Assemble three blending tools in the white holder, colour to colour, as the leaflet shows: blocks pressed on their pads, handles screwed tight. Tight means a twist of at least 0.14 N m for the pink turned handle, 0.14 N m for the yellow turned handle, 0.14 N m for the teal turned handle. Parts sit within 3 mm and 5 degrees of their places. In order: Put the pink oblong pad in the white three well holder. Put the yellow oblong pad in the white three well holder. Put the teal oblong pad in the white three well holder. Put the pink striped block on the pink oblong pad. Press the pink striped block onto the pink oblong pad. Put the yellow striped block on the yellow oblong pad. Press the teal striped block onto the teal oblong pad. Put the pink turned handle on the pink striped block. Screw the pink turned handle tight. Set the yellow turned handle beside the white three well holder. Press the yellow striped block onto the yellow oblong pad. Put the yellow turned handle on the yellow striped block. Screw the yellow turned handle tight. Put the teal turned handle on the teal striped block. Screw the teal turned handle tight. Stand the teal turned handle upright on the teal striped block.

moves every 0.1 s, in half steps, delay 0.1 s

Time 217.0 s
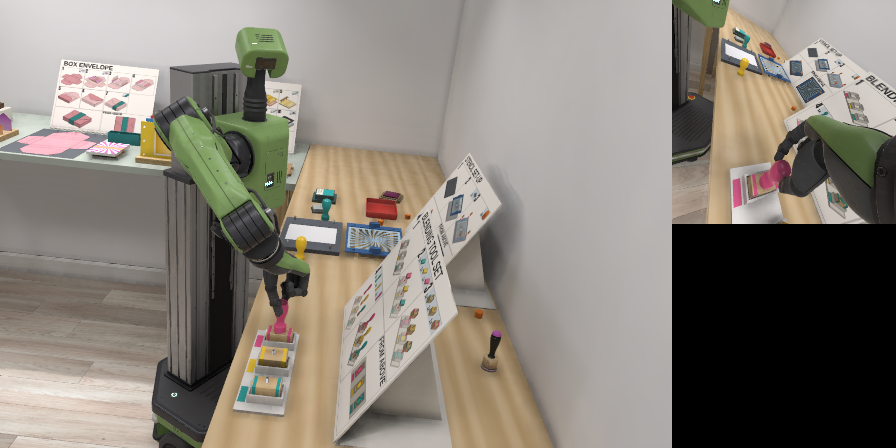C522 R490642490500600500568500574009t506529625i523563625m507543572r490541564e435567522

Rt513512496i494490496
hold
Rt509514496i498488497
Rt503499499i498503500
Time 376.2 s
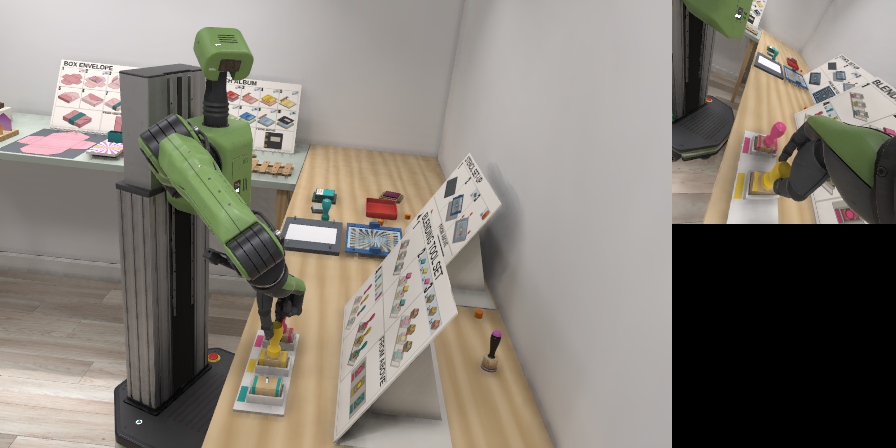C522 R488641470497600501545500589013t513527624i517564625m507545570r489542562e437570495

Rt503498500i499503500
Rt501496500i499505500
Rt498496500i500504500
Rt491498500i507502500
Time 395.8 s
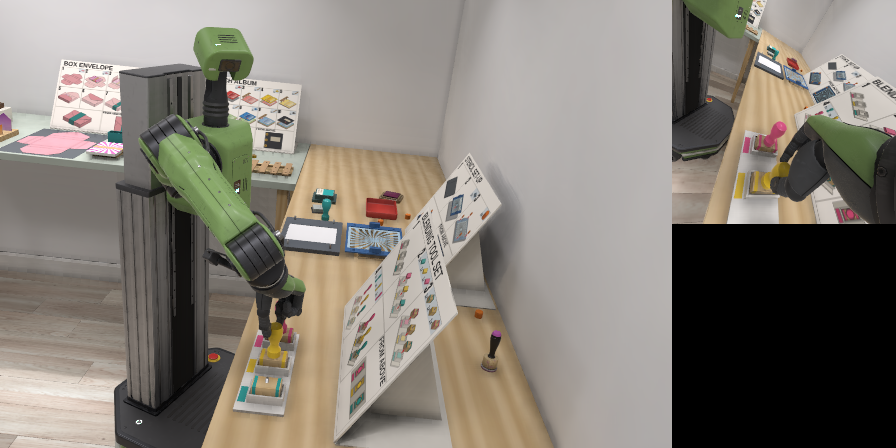C522 R488641470497600501545500589014t517526624i515566625m507545570r489542562e437570495

Rt498496500i501504500
Rt491498500i507501500
Rt484503500i513496500
Rt483508500i516492500
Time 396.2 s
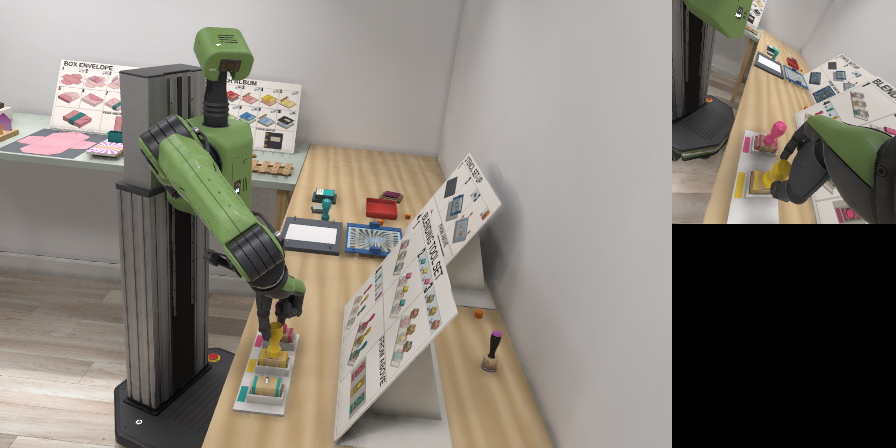C522 R488641470497600501545500589019t509523624i522569625m507545570r489542562e437570495

Rt489509500i511492500
Rt498511500i502491499
Rt507512499i495488497
Rt510513498i492487496
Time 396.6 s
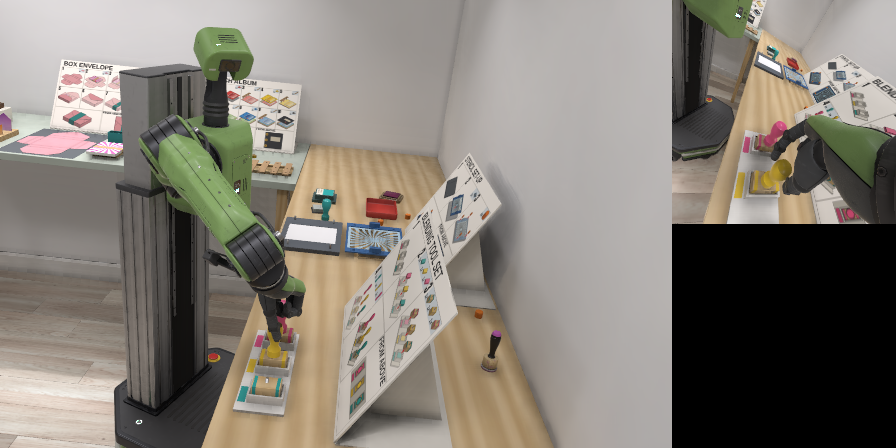C522 R488641470497600501545500589003t500534624i531559624m507545570r489542562e437570495

Rt511507499i494491497
hold
Rt511506499i495492497
Rt511507499i494492497
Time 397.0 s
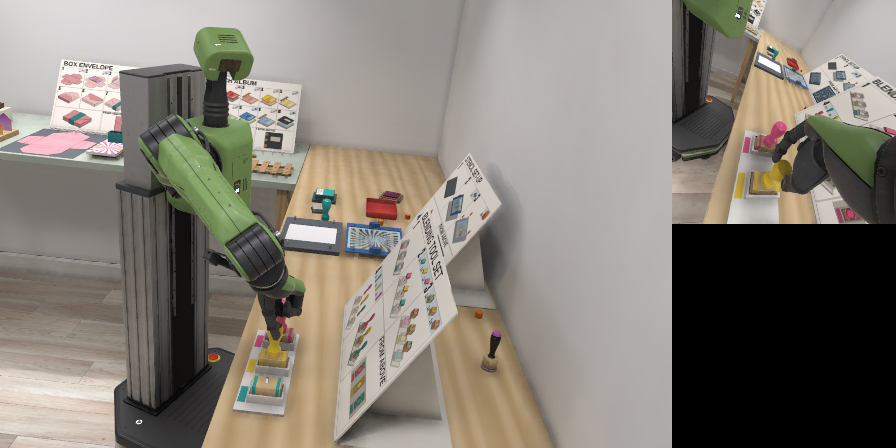C522 R488641470497600501545500589004t502533624i529559625m507545570r489542562e437570495

Rt511508498i493492497
R500502500t511508498
Rt511509497i494491496
Rt511511497
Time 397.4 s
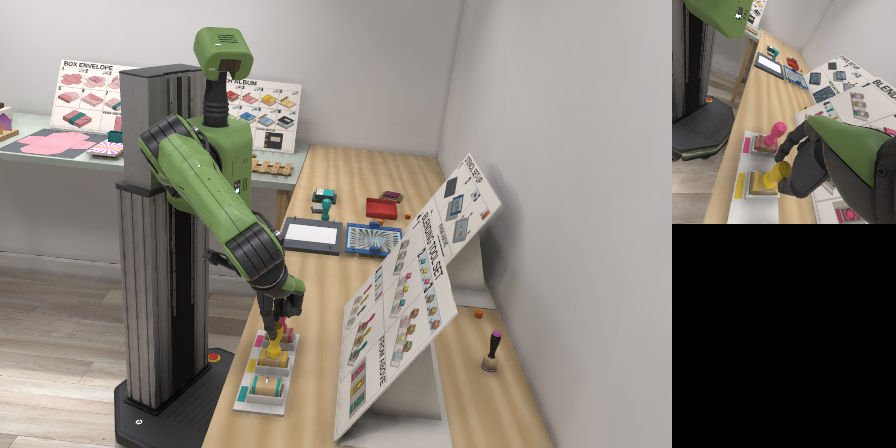C522 R488641470497600501545500589010t507529624i523562625m507545570r489542562e437570495

Ri496491496
Rt501499500i499503500
Rt499496500i501505500
Rt497496500i502505500
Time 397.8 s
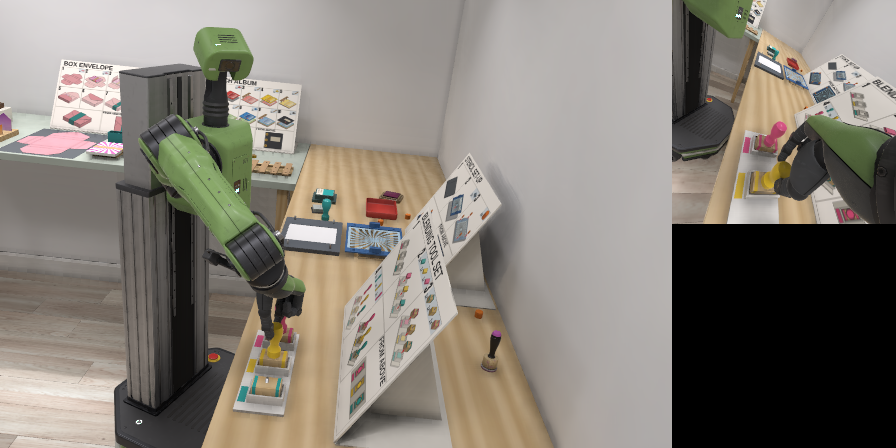C522 R488641470497600501545500589013t510527624i520565625m507545570r489542562e437570495

Rt495498500i504502500
Rt492502500i508498500
Rt490506500i510494500
Rt491507500i508493500
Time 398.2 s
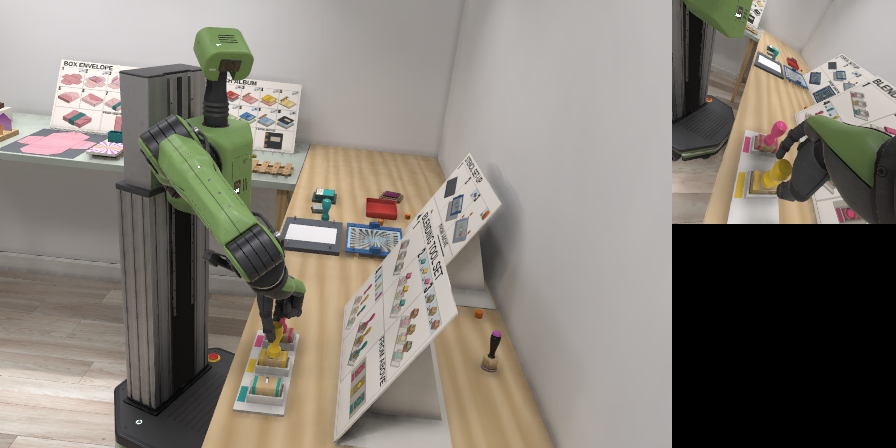C522 R488641470497600501545500589016t503525624i527567625m507545570r489542562e437570495

Rt498508499i502492499
Rt506511499i496490498
Rt510513499i492488497
Rt511507500
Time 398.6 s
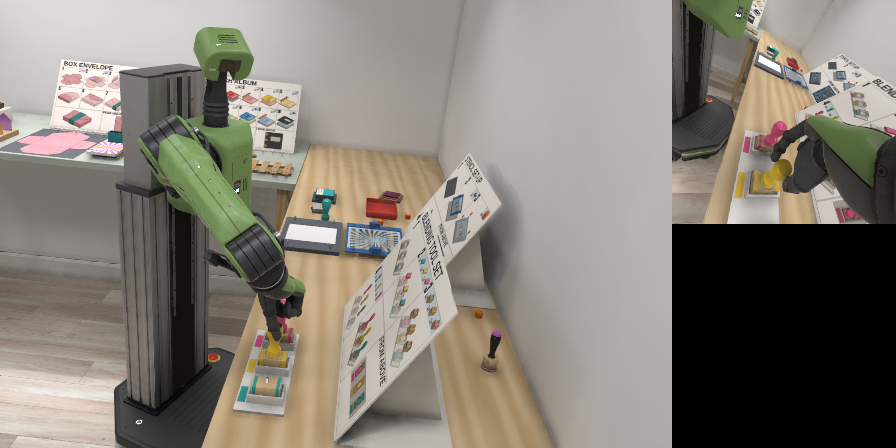C522 R488641470497600501545500589002t500534624i531559624m507545570r489542562e437570495

hold
Ri495492497
hold
Rt509508499
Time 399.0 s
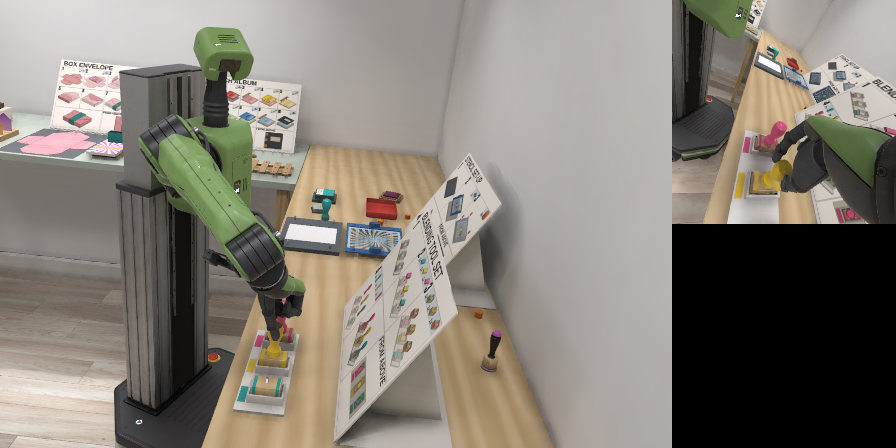C522 R488641470497600501545500589005t502533625i528560625m507545570r489542562e437570495

hold
hold
Rt509508499
hold
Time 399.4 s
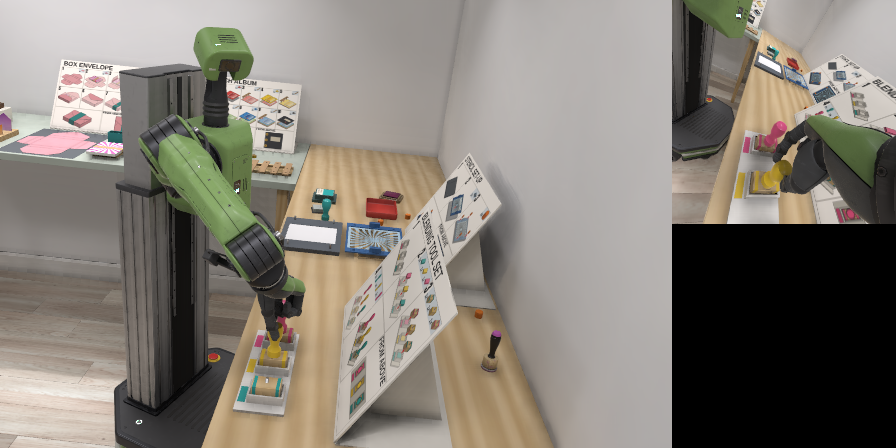C522 R488641470497600501545500589005t503532625i528560625m507545570r489542562e437570495

Rt507511498i496490496
Rt502506499i498495498
Rt498499499i502502499
Rt497496500i503504500
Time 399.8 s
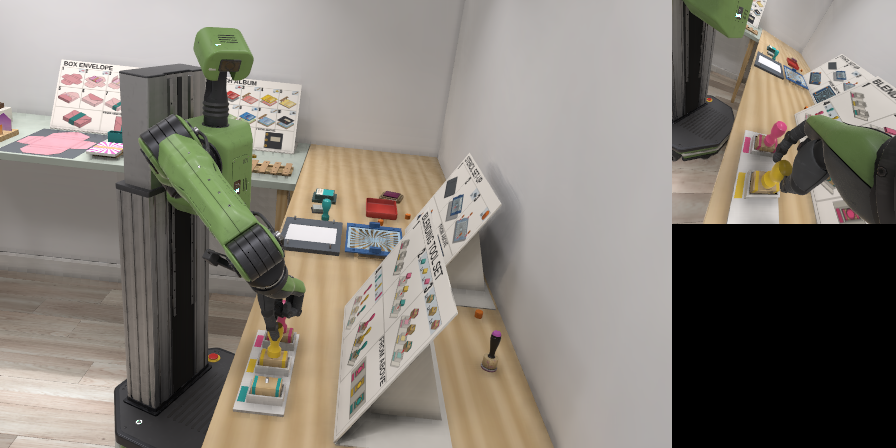C522 R488641470497600501545500589005t502532624i528560625m507545570r489542562e437570495

Rt500495500i500506500
Rt506493500i494507500
Rt511494500i488506500
Rt513495500i488504500
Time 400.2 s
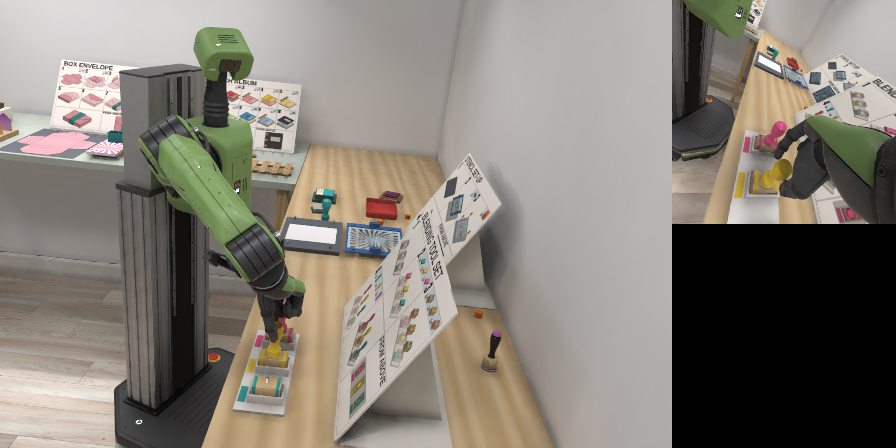C522 R488641470497600501545500589016t506525624i524568625m507545570r489542562e437570495

Rt499501500i501500500
Rt503500500i497501500m500499504r500499503
Rt503499500i496501500r501499504
Rt506496500i494504500m500499504r501499504
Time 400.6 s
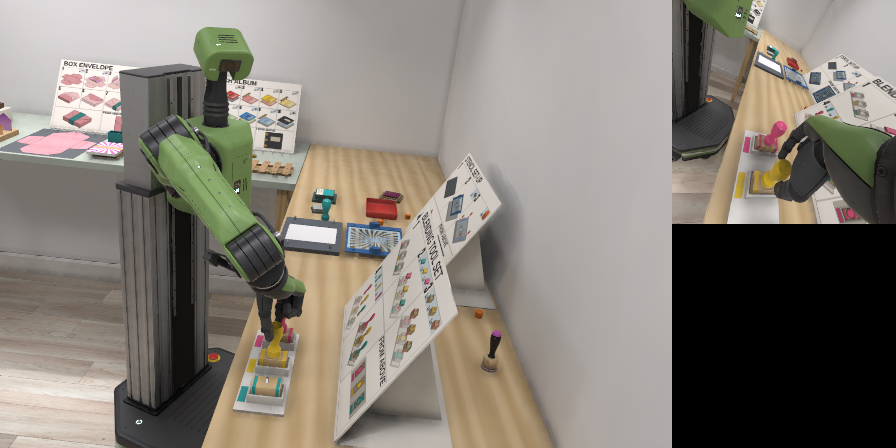C522 R488641470497600501545500589018t510524624i520570625m507544572r489541563e437570495

Rt503492500i497507500
R500498500t501494500
R500490500
R500482500
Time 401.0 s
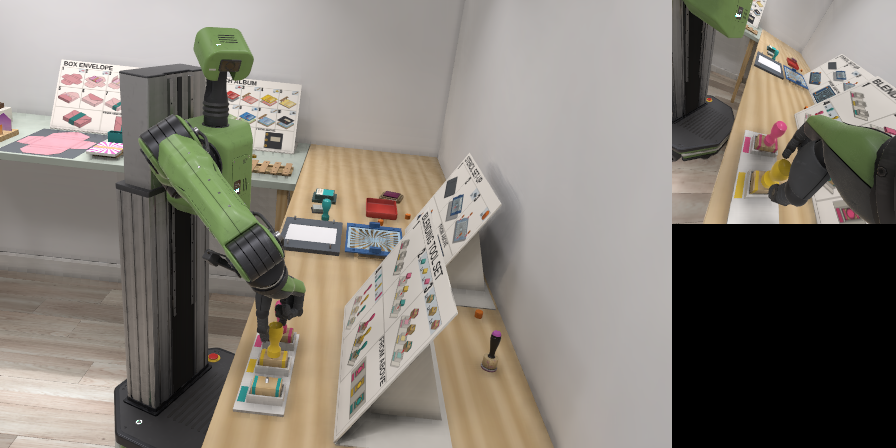C522 R488641470497600501545500589028t515517624i515577625m507543574r490541566e436570495

R500478500500496500500
R500478500499490499500
R501478501499484496500
R501480501497478494500
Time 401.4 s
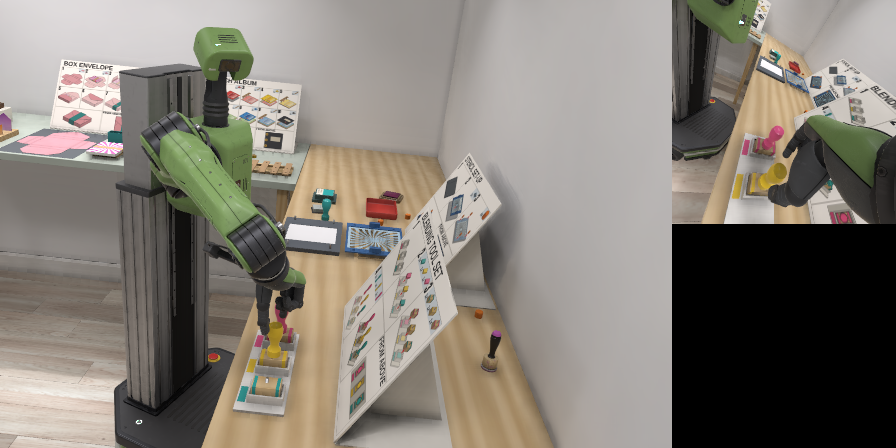C522 R488637469498600501541500591028t515517624i515577625m507543574r490541566e437569496

R501482501497474494500
R501486501499474493500
R501488501499480493500
R500490503499486496500
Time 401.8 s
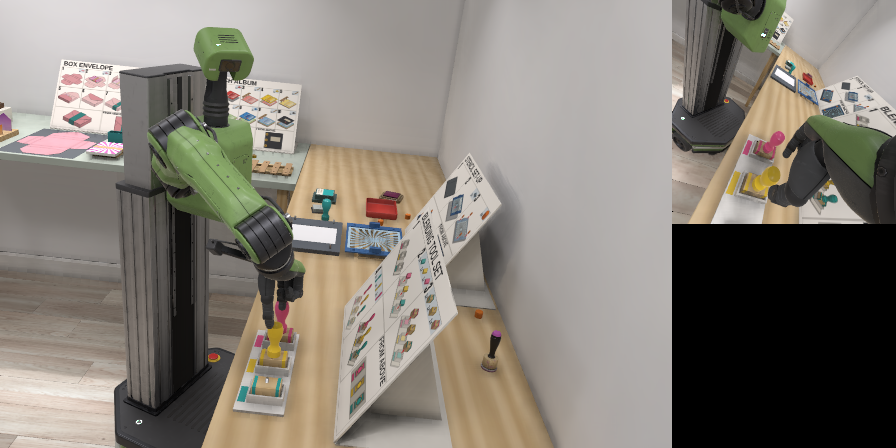C522 R489633470504600499523500597028t515517624i515577625m507543574r490541566e440568497

hold
R500500503500498500500
hold
R500500500
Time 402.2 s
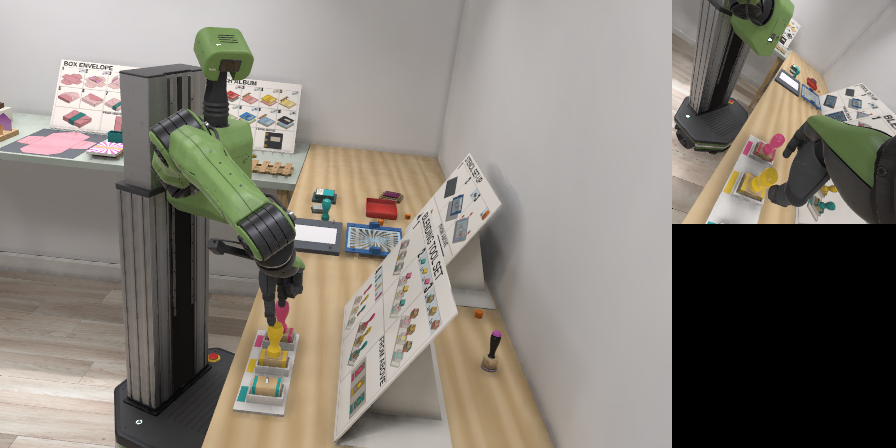C522 R489633470505600499520500598028t515517624i515577625m507543574r490541566e440567497

hold
Rt500498500i501503501m499500502
Rt500490501i503511502m499502517
Rt500480501i504521501m498522541
Rt500477499i506521499m500545545
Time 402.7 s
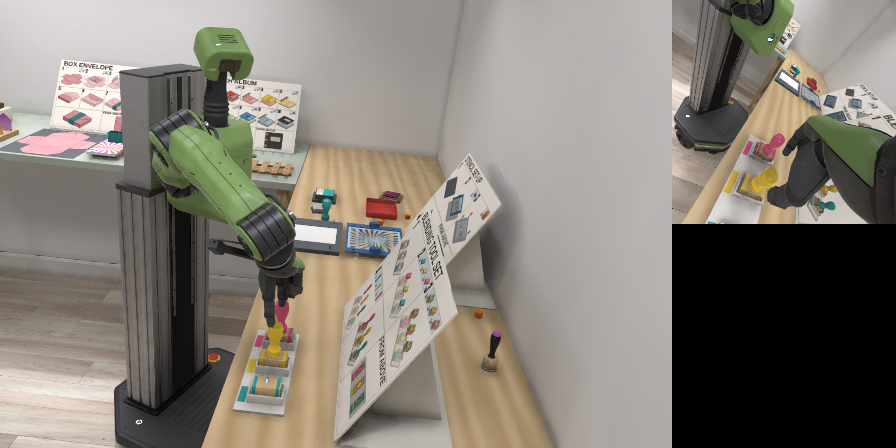C522 R489632470505600499520500598037t515511625i516584627m506543584r490541566e440567497

Rt500480497i506517497m501555533
Ri505509498m502538513
Rm501524502
Rt500498500
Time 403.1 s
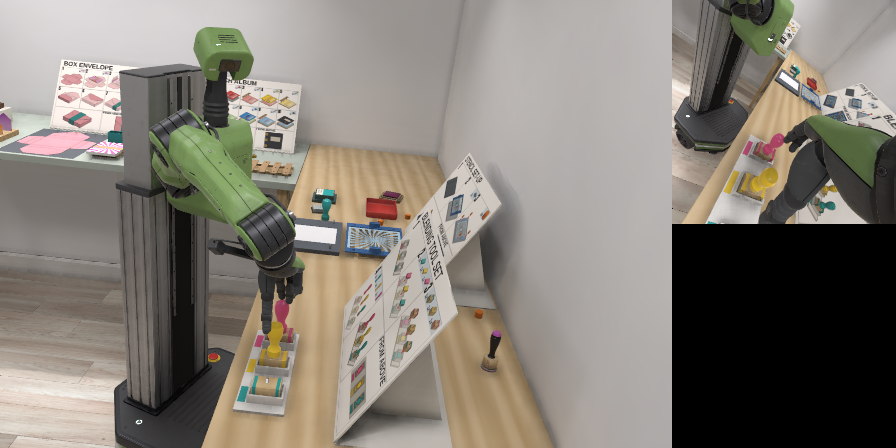C522 R489632470505600499520500598096t515489623i523606624m506598627r490541566e440567497

hold
Rm500502499
Rt500508501i500496501m500496499
R500502500500496503500i500495501
R500506500500494503500t500511501i500492501m500492500
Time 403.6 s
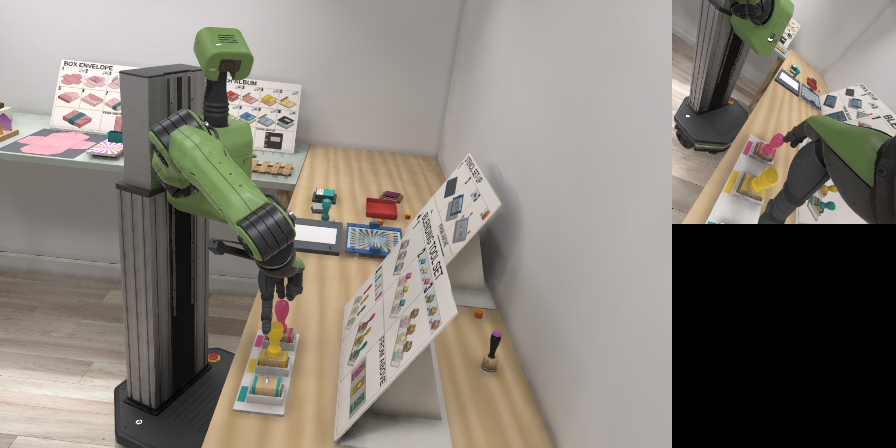C522 R489632470505600499520500598096t515492624i524603625m506604625r490541566e441568498

R500510500500492503500i500489500m500488500
R500510500501492504500t500510500i500488500m500487500
R500510500500490506500t500506500i500489500m500488500
R501512501500490506500t500509500i500489500
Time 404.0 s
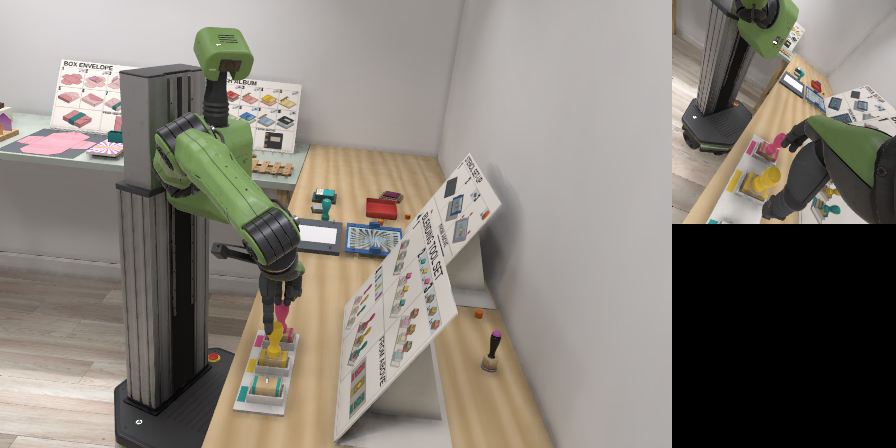C522 R488634470502600500514500599073t515502624i524590625m506591625r490541566e445570498

R501518501t500507500i500496500m500495500
R500522500t500510500i500496500m500495500
R500522500t500505500i500495500m500495500
R501518501t500504500i500495500m500495500
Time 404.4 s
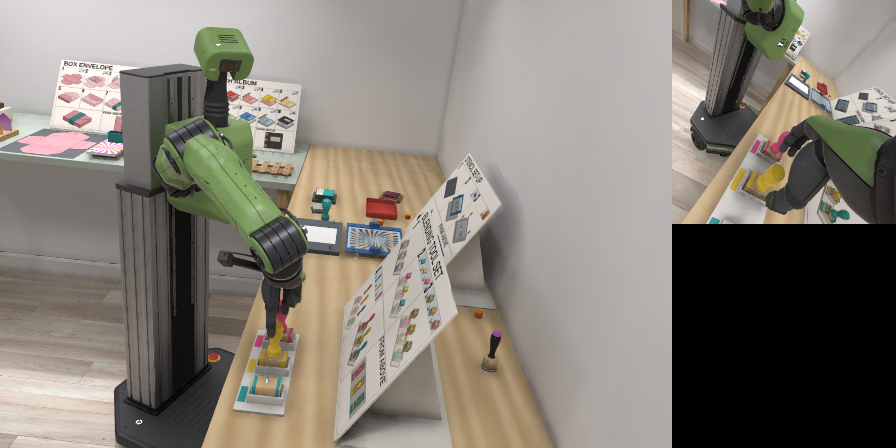C522 R488638470500600500510500599058t515510624i524583626m506584625r490541566e446571498

R501510501t500503500i500496500m500495500
Rt500504500m500498500
R500500500t501514498i499493499m500494499r500500498
Rt500504500i500495500m500495500r500499500
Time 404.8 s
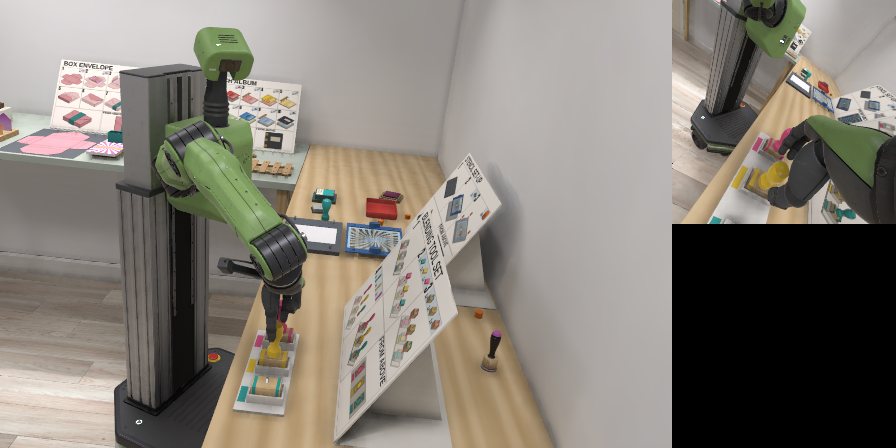C522 R489640470500600500511500599048t515515624i524578626m506578625r490541566e447572497

Rt500503500i500495500
Rt500501501i501496500m500496501r500500501
Ri500495500m500496500
Rt500503500i500495500m500495500
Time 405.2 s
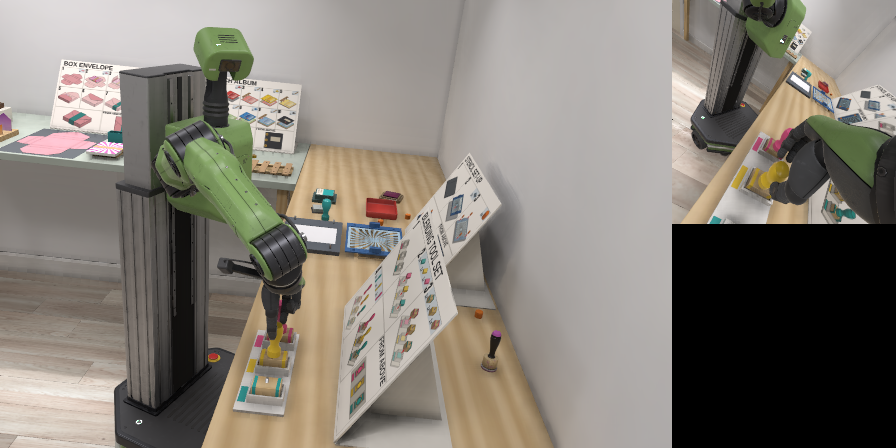C522 R489640470500600500511500599036t515522624i524572625m506573625r490540566e447572497

Rt500504500i500495500m500495500
Ri500495500m500495500
Rt500504500i500495500m500495500
Rt500504500i500495500m500495500
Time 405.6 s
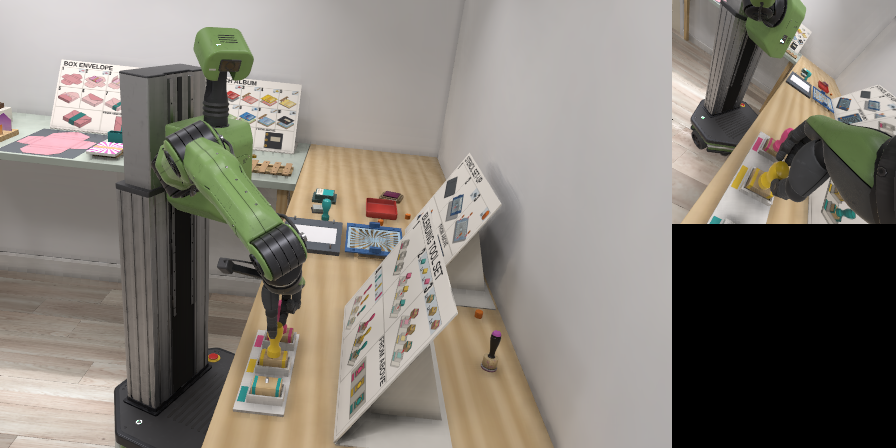C522 R489640470500600500511500599025t515526624i524565625m506567625r490540566e447572497

Rt500499500i500499500m500495500
Rt500501500i500498500m500499500
Rt501513497i499493498m500495498r500500499
Rt502525492i498488496m500491496r500500497
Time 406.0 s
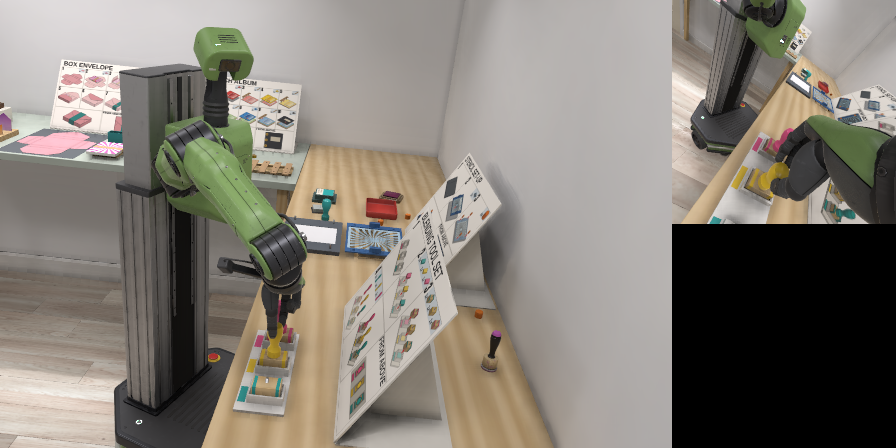C522 R489640470500600500511500599022t515525625i524563626m506563626r490540566e447572497

Ri498489496
R500502500t502523493i498488496m499489496r500500497
R500506500i498487496m499489495r500500497
R500508500t502523492m499488495
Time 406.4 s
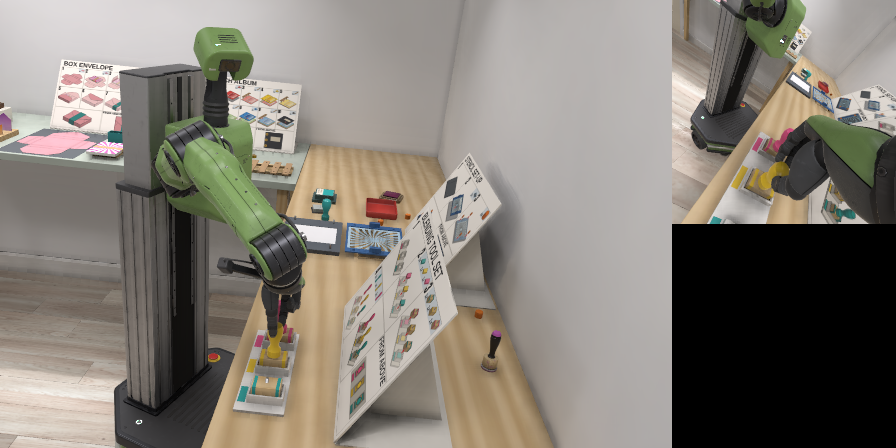C522 R488640470500600500511500599019t515529624i524562626m506563625r490540563e447572497

R500510500t502526490i498486495m500487494r500500497
R500512500t503529489i497485495m500486494r500500497
Rt503531488i497484494m500485493
Rr500501497
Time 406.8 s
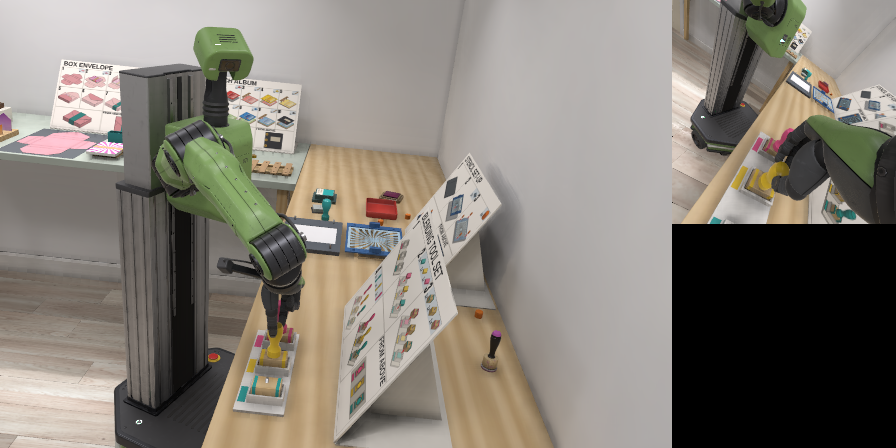C522 R488640470500600499511501599018t515529624i524561626m506563625r490540559e447572497

hold
hold
R500510500500502500500r499501499
R500508500500506500500
R499508499500514500500
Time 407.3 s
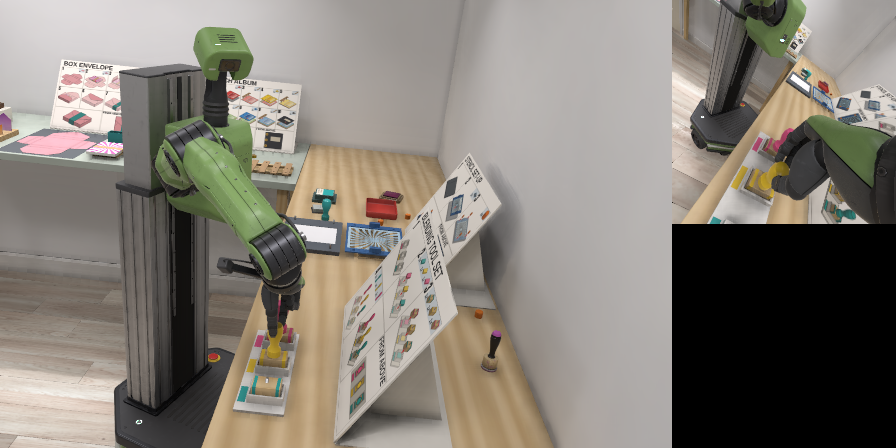C522 R489640470500600499511501599018t515529624i524561625m507563625r490542556e446572497

R499508499500522500500
R500508500500526500500
R500508500501526499500
R500508500501528499500t506531488r500501500
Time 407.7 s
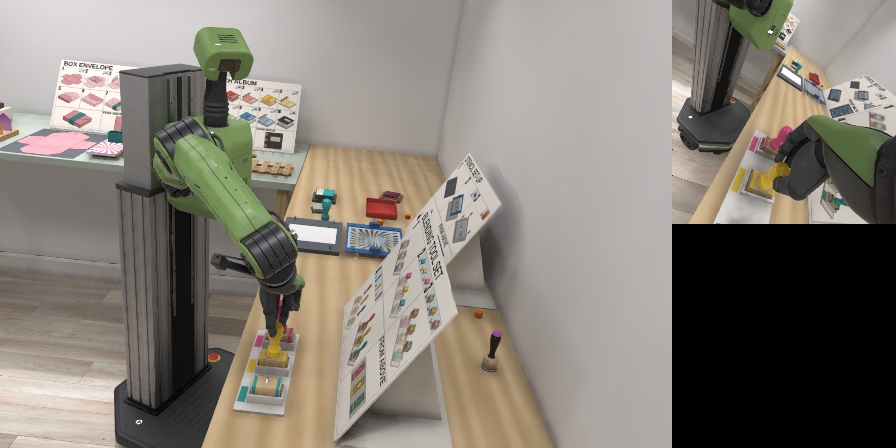C522 R488640470500600499524501597018t513529624i524561625m507563625r489542556e442570496

R501508499503528500500
R501508499503528503500
R501508499504526504500
R501508499504526504500t507531488
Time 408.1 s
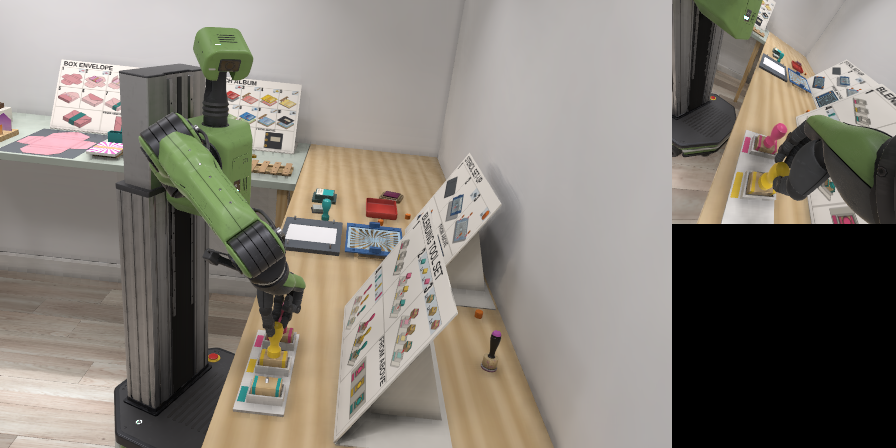C522 R488640470500600500543500590018t513529624i524561625m507563625r489543556e436569496

R500508497507528504500
R500508497507528504500
R500508497507526504500
R500508497508526506500
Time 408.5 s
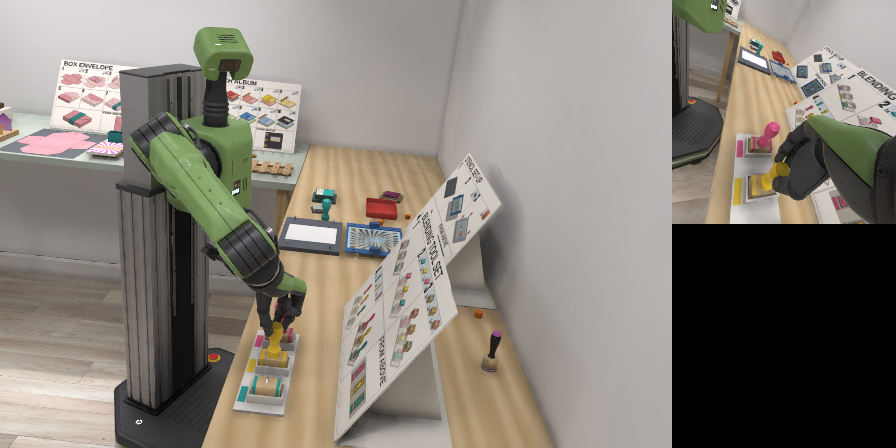C522 R489640470497600504559499581018t514529624i524561625m507563625r489543556e432569495

R500508497508526506500
R501508499506518506500
Rt507531488
hold
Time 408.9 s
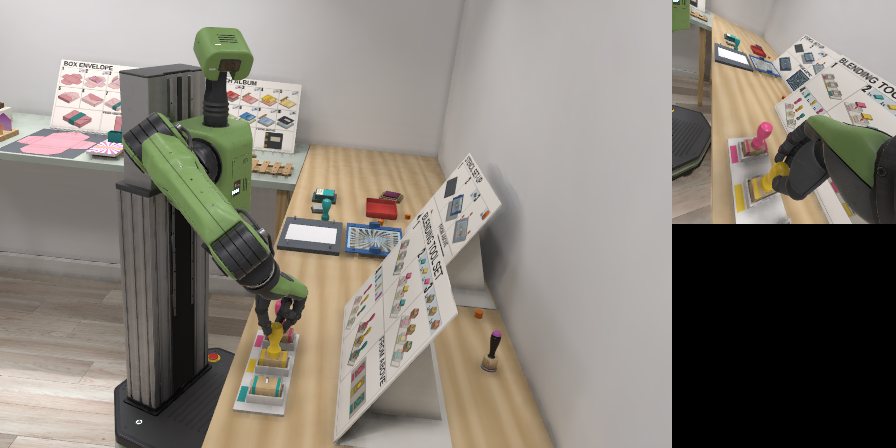C522 R489640470495599508571498570018t514529624i524561625m507563625r489543556e430570494

hold
R497508500
hold
Rt505524492i497488496m499488495
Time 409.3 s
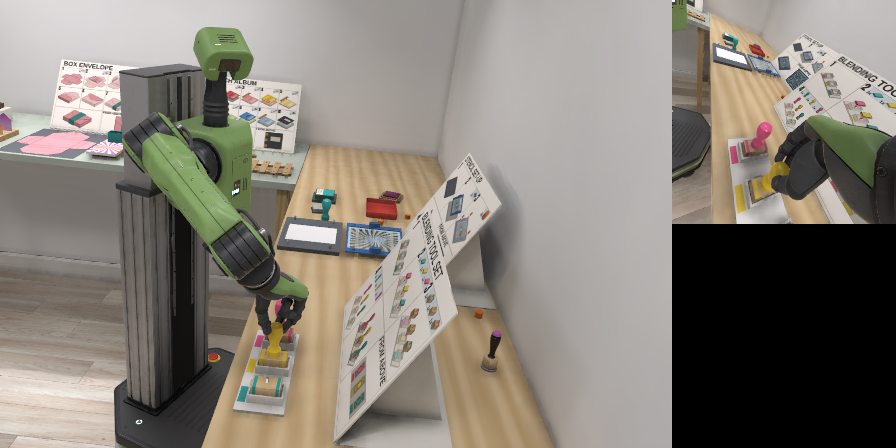C522 R489640470494599509572498570018t516529624i524561626m507563625r489543556e430570494

R499506501t502508498i499496499m500496499
R499504501t500499500i500501500m500501500
Rt500498500i500502500m500502500
R497502500500498500500t500497500i500503500m500504500
